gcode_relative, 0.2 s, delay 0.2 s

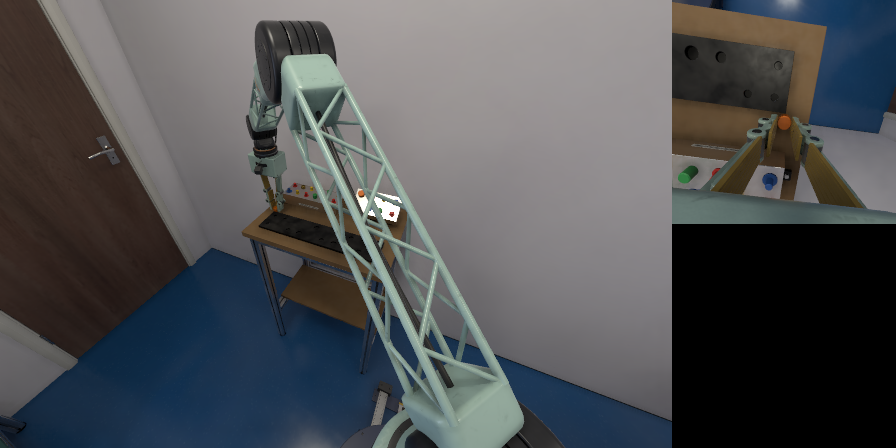R 984 108 911, 0 0 -100, 71 71 0, 26. Base. Head -21 39. Camera 60 179 1523, 72 -28 -63, -36 -93 0

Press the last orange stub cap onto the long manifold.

G91 G1 X1.9 Y-5.0 Z19.2 A0.0 B0.0 C0.0 S23.5
